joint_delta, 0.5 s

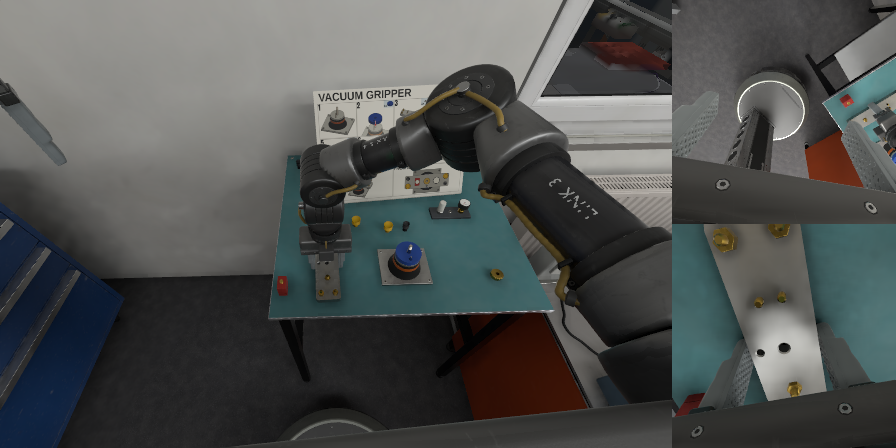R joints 92 -4 -123 83 -57 6 -1, 504 -17 14, 0 0 -100, -2 -100 0, 56. L joints 161 42 -134 121 -76 46 -167, 391 340 420, 0 0 -100, 61 -79 0, 110. Torso joints 760. Base. Camera 126 -6 630, 63 -5 -78, -9 -100 0

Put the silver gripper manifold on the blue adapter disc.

R551519502555501521482490 L503500501500498503500500 T498 B500500500
